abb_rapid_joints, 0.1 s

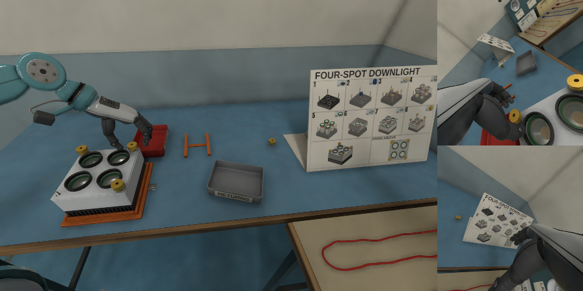R joints 134 41 -78 101 86 -98 59, 538 -180 332, 0 0 -100, 100 -1 0, 96, tips 15 -12 123, 21 106 124, 4 106 125. L joints 88 101 -69 115 115 -62 -34, 423 418 119, 0 0 -100, -73 69 0, 50, tips 16 -14 125, 21 -79 126, 4 -79 125. Torso joints 179. Base. Camera 201 39 438, 67 35 -66, 46 -89 0
T_ROB_R: MoveAbsJ [133.8,41.0,-78.5,101.0,85.6,-97.7,59.5], vmax, fine, tool0;
T_ROB_R: g_MoveTo 96.0;
T_ROB_R: Set_thumb [15.0,-12.0,123.1];
T_ROB_R: Set_index [21.2,105.6,124.2];
T_ROB_R: Set_middle [4.1,106.2,125.3];
T_ROB_L: MoveAbsJ [88.5,101.3,-68.9,114.7,114.7,-61.6,-33.6], vmax, fine, tool0;
T_ROB_L: g_MoveTo 49.7;
T_ROB_L: Set_thumb [15.6,-14.2,124.6];
T_ROB_L: Set_index [21.0,-78.9,125.5];
T_ROB_L: Set_middle [3.6,-78.8,125.3];
Set_torso [178.8];
Set_base [0.0,0.0,0.0];

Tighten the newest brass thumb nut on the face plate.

T_ROB_R: Set_thumb [15.0,-11.9,123.1];
T_ROB_L: MoveAbsJ [88.3,101.6,-69.0,114.0,115.1,-61.9,-34.6], vmax, fine, tool0;
T_ROB_L: g_MoveTo 50.3;
T_ROB_L: Set_thumb [15.2,-13.7,124.6];
T_ROB_L: Set_index [21.0,-79.6,125.5];
T_ROB_L: Set_middle [3.7,-78.3,124.8];
Set_base [-0.1,0.0,0.0];
